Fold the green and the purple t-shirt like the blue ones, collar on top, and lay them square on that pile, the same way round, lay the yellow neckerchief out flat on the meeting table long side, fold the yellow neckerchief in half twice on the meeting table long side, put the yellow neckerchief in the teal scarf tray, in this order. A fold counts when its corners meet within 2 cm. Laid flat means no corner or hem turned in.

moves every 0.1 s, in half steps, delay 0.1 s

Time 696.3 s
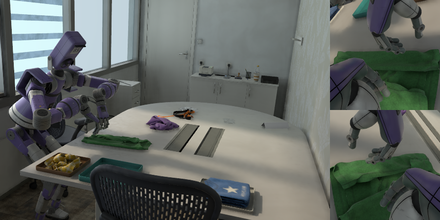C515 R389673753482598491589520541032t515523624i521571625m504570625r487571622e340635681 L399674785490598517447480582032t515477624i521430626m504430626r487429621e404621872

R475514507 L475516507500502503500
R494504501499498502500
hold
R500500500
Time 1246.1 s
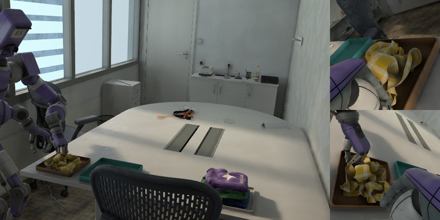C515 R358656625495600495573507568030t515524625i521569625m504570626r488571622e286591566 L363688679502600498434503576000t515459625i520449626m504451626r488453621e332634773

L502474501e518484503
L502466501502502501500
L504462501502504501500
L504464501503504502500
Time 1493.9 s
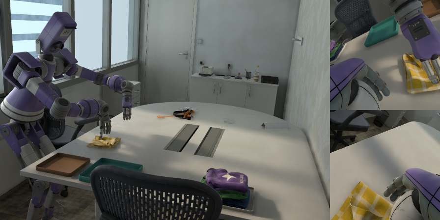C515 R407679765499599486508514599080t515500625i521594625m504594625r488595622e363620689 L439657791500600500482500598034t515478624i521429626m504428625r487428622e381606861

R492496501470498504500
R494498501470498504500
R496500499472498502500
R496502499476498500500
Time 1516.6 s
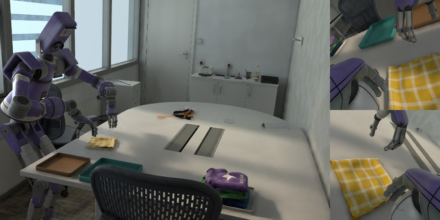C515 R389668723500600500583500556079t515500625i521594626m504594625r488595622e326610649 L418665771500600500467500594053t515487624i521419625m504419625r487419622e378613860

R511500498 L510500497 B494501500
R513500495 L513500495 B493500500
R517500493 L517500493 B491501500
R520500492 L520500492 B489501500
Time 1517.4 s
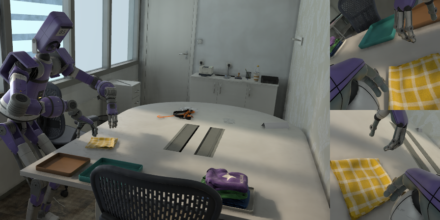C515 R390668723500600500583500556079t515500625i521594626m504594625r488595622e322608653 L418665771500600500467500594053t515487624i521419625m504419625r487419622e374614858

R529500491 L529500491 B485501500
R531500488 L531500488 B484501500
R530500485 L531500488 B484502500
R530500489 L530500489 B484502500
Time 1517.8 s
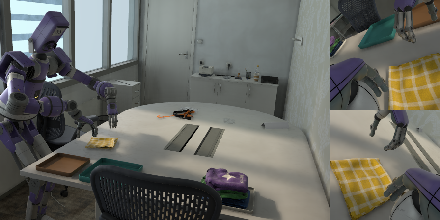C515 R390669723500600500583500556079t515500625i521594626m504594625r488595622e319608656 L418665771500600500467500594053t515487624i521419625m504419625r487419622e371615856

R529500491 L531500490 B485501501
R527500490 L528500488 B486501501
R526500487 L525500488 B486501500
R524500490 L525500493 B487502499
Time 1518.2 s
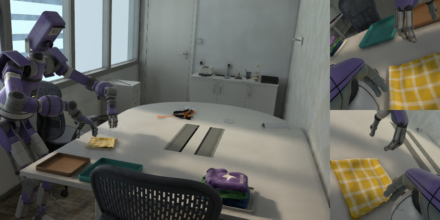C515 R390669723500600500582500557079t515500625i521594626m504594625r488595622e316607660 L418665771500600500467500594053t515487624i521419625m504419625r487419622e368616853

R522500493 L522500493 B489502500
R521500495 L520500492 B490501500
R517500493 L517500493 B491500500
R512500494 L512500494 B493500500
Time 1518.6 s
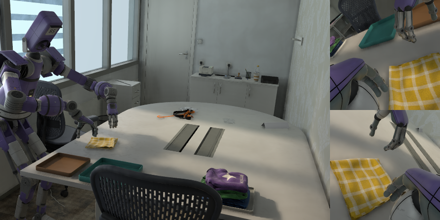C515 R390669724500600500583500557079t515500625i521594626m504594625r488595622e314607663 L418665772500600500467500594053t515487624i521419625m504419625r487419622e365616851

R510498497 L508500496 B495501500
R508500499 L507500497e506494499 B497501500
hold
hold
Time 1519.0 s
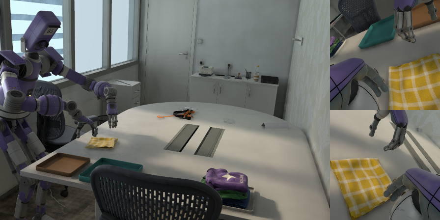C515 R390668723500600500583500556079t515500625i521594626m504594625r488595622e312607664 L418665771500600500467500594053t515487624i521419625m504419625r487419622e364615850

hold
hold
hold
R503500507499502502500t500503500i500496500m500495500r500496500 L488502499502494501500t500505500i500495500m500495500r500495500
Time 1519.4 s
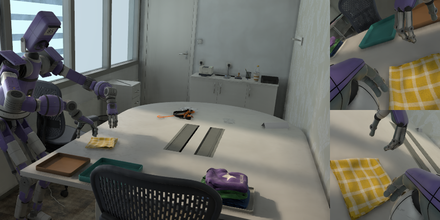C515 R390669723500600500583500556079t515500625i521594626m504594625r488595622e313607664 L418665771500600500467500594053t515487624i521419625m504419625r487419622e364615851

R508502513498504503500 L478506497503486502500t500507500i500493500m500493500r500493500
R509504519497504505500t500503500i500496500m500495500r500495500 L466510496504478505500r500494500
R509506521497506505500t500503500i500497500 L461512497504472505500
R510508524497506505500t500500499i500501500m499500500 L459514496505470506500
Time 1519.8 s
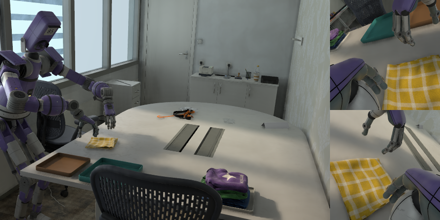C515 R391669726497600498584503554071t515503625i521589626m504589625r488590622e315608666 L413667771497600502455497589066t515494624i521413625m504413625r487412622e363616852

R510508524497506508500t500503500i500498500m500499500 L460514494507470505500
R509510521497506508500t500501500i500499500 L462514495507470505500
R511510520495506507500t500503500 L463514496505470506500
R509510519497506505500t500501500 L468514497504470505500
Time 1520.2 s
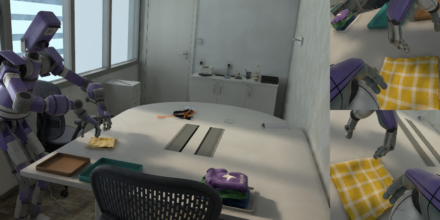C515 R393671731492600496586509550068t515505625i521588626m504588625r488589622e321610671 L404670770493600506436491576066t515494624i521412625m504412625r487412622e360619854

R508510516497506505500 L473516496504472505500
R507514515495508507500t500499500 L475518494505470506500
R506514512495508507500m500501500 L478518497505470506500
R505514511495506507500 L482516497507470505500
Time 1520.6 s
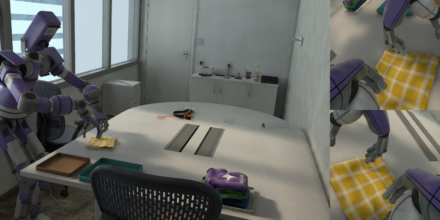C515 R395674735487599494588515545067t515506625i521588626m504588625r488589622e325611676 L398673769487599507421486560066t515494624i521412625m504412625r487412622e358624852

R503514507495506507500 L487518498507470505500
R502514504498506506500 L492518497505474506500
R502516501499504504500 L496520499505478506500e503508482
R502518501499502502500 L497520500503486502500
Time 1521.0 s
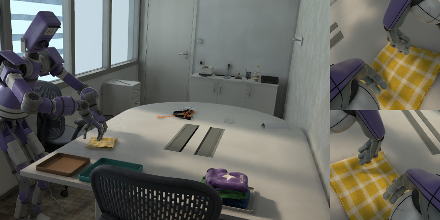C515 R395677736482598492589520541067t515506624i521588626m504588625r488589622e328612679 L395677769481598507411480541066t515494624i521412625m504412625r487412622e356628847

R500518500 L500518500
R500520500 L500520500
R500522500 L500522500
R500524500 L500524500
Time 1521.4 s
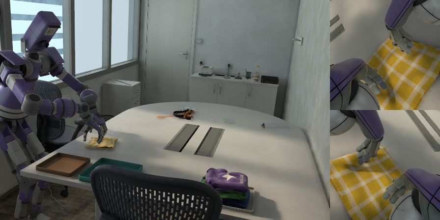C515 R396681736481598492589521540068t515506624i521588626m504588625r488589622e328614681 L395682769481598508409479537066t515494624i521412625m504412625r487412622e356629846

R500522500500500500500 L500522500
R500520500 L500518500
R500516500 L498514499
hold
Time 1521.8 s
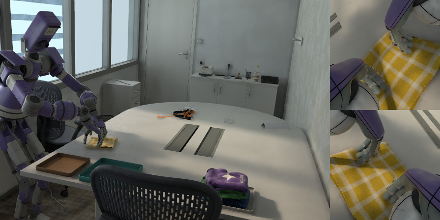C515 R396686736481598492589521540068t515506624i521588626m504588625r488589622e328616682 L395686769481598508409479537066t515494624i521412625m504412625r487412622e355631845

R500502500 L500502500
hold
hold
R497500500 L497500500m501499500
R492500501500502500500e501494496 L494500501500502500500
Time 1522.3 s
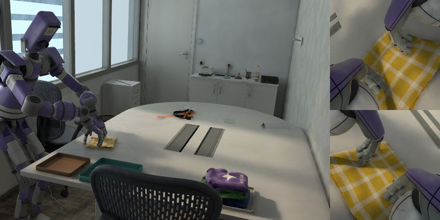C515 R396686736481598492589521540067t515506624i521588626m504588625r488589622e328617682 L395687769481598508409479537066t515494624i521412625m504412625r487412622e354631845

R487502501 L492500501
R484500501500502500500 L489500502500502500500
R483500503499504502500 L487500501500504500500
R486500502m500499500 L487500501
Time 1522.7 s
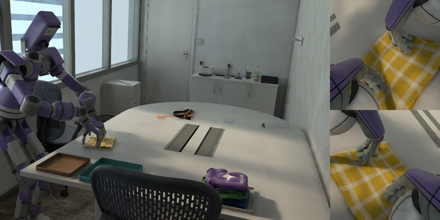C515 R393686736481598492590521538068t515506624i521588626m504588625r488589622e327616681 L393686769481598508410480538067t515494624i521412625m504412625r487412622e354631846

R486502502500502500500 L487500501500502500500
R483502503500504500500 L487500501500504500500
R484502501 L489500502
R486502502502502501500 L488500504500502503500
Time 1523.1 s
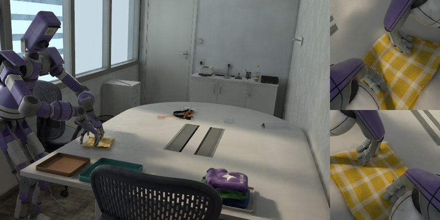C515 R390686737481598492591521536067t515506624i521588626m504588625r488589622e325617680 L390686769481598508411480540067t515494624i521412625m504412625r487412622e353631847

R489500502 L489500502
R489500502500502500500m499500500 L492500501500502500500
Lm499501500
hold
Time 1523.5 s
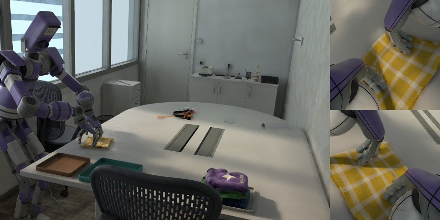C515 R387686737481598493592520535067t515506624i521588626m504588625r488589622e323618679 L388686770481598509412479542067t515494624i521412625m504412625r487412622e352631848

hold
hold
Rm501501500
R501500498
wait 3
R493500500 L496502499500502500500
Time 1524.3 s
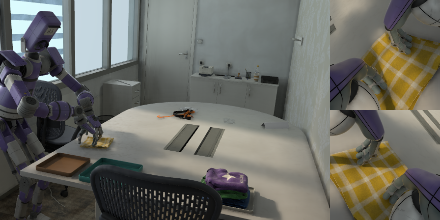C515 R387686737481598493592520535067t515506624i521588626m504588625r488589622e323618679 L388686770481598509412479542067t515494624i521412625m504412625r487412622e352631849

R486500500500502500500 L492502501
R480502501500504500500 L484500501500504500500
R476502503500506500500 L479500502500504500500m501500500
R473502503 L479500502500504500500
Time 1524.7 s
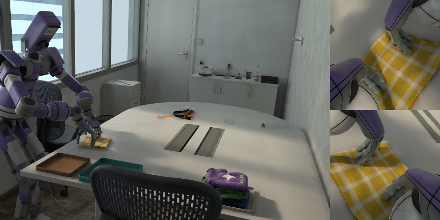C515 R384686737481598493592520533068t515506624i521588626m504589625r488589622e322618677 L386686770481598509412479544067t515494624i521412625m504412625r487412622e352631849

R473502503499504502500m500499501 L480500503500506500500
R473502503499506502500 L480502503502506501500
R474502502502506501500 L479502502500504500500
R473502500502504501500 L480500501500504500500
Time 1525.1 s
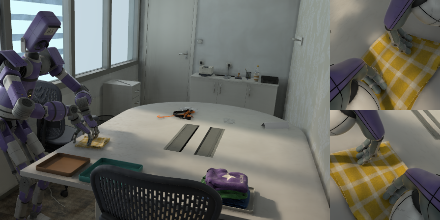C515 R379686738481598493593520529067t515506624i521588626m504588626r488589622e319619676 L381687771482598510414479547067t515494624i521412625m504412625r487412622e350632851

R472502502499504502500 L480500501500506500500m499500500
R473502503499506502500 L479500502500506500500e500494507
R476502503m499500500 L480500503500504500500
R476502503500504500500 L482500502499504502500
